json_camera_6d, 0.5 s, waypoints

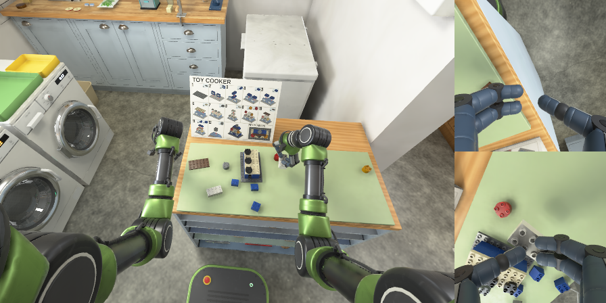R 234 34 872, -1 57 82, 57 68 -46, 11, tips 0 -14 129, 12 14 131, -12 14 131. L -255 17 918, 0 57 82, -82 -47 33, 18, tips 0 18 129, 12 -17 130, -12 -17 130. Base. Camera 853, 0 -56 -83
{"right": {"position": [0.234, 0.034, 0.872], "rotation": [0.824, -0.461, 0.329, 0.566, 0.684, -0.461], "gripper": 0.011, "thumb": [0.000, -0.014, 0.129], "index": [0.012, 0.014, 0.131], "middle": [-0.012, 0.014, 0.131]}, "left": {"position": [-0.255, 0.017, 0.918], "rotation": [-0.571, 0.678, -0.464, -0.821, -0.469, 0.326], "gripper": 0.018, "thumb": [0.000, 0.018, 0.129], "index": [0.012, -0.017, 0.130], "middle": [-0.012, -0.017, 0.130]}, "base": [0.000, 0.000, 0.000]}

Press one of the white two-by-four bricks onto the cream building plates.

{"right": {"position": [0.132, 0.022, 0.894], "rotation": [0.725, -0.559, 0.402, 0.688, 0.606, -0.398], "gripper": 0.000, "thumb": [0.000, -0.011, 0.127], "index": [0.012, 0.011, 0.129], "middle": [-0.012, 0.011, 0.130]}, "left": {"position": [-0.255, 0.018, 0.918], "rotation": [-0.560, 0.688, -0.461, -0.828, -0.459, 0.320], "gripper": 0.018, "thumb": [0.000, 0.018, 0.129], "index": [0.012, -0.017, 0.130], "middle": [-0.012, -0.017, 0.131]}, "base": [0.000, 0.000, 0.000]}
